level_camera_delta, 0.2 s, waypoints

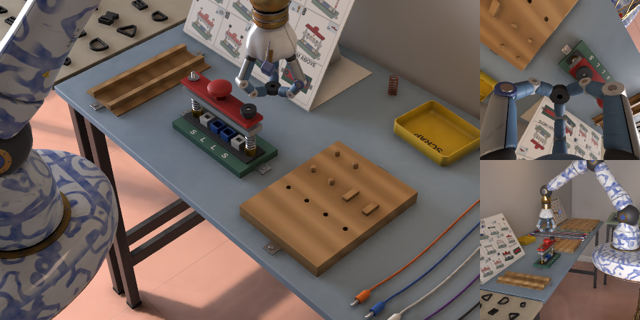R 21 834 1094, 1 100 0, -82 1 58, 23, tips 0 -20 131, 17 9 131, -16 9 131. Base. Camera 988, -3 67 74, 100 5 0

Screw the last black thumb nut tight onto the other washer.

R455493533500462500485t500510494i485492490m514492491 B500500500
